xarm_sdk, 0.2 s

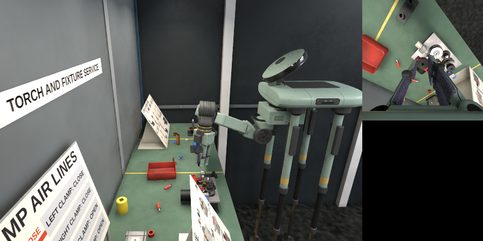R 623 382 168, 9 9 -99, -68 74 0, 25. Base. Camera 712 1342 730, 0 -94 -35, -100 0 -1
arm.set_servo_cartesian([623.0, 381.7, 168.0, 179.8, 7.1, -137.4])
arm.set_gripper_position(176)
base.move(0.0, 0.0, 0.0)

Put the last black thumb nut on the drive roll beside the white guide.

arm.set_servo_cartesian([600.0, 409.0, 158.0, 180.2, 2.4, -125.4])
arm.set_gripper_position(104)
